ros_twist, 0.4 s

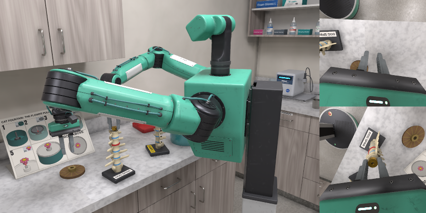R 518 37 249, 0 0 -100, 96 29 0, 25. L 610 248 212, -7 5 -100, 57 82 0, 22. Base. Camera -117 1036 679, 36 -89 -28, -93 -37 -3

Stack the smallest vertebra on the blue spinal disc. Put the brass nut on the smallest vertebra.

right_twist: {linear: {x: 0.000, y: 0.000, z: 0.001}, angular: {x: 0.00, y: 0.00, z: -0.01}}
right_gripper: {position: 0.039}
left_twist: {linear: {x: 0.000, y: 0.000, z: 0.000}, angular: {x: 0.00, y: 0.00, z: 0.00}}
left_gripper: {position: 0.022}
cmd_vel: {linear: {x: 0.000, y: 0.000}, angular: {z: 0.000}}
